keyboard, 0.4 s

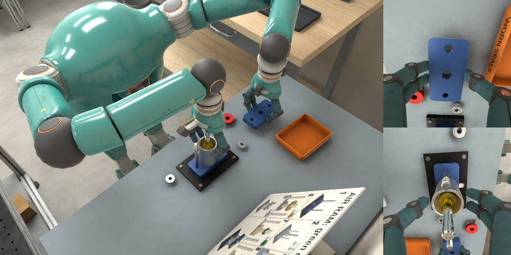R 14 650 447, 0 100 0, -66 0 75, 59, tips 0 -38 146, 12 38 147, -12 38 147. L 178 707 598, 0 100 0, 66 0 -75, 48, tips 0 33 145, 12 -33 146, -12 -33 146. Base. Camera 749, -3 79 61, 100 4 0

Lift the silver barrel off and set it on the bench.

L> d2 f20 w1 x15
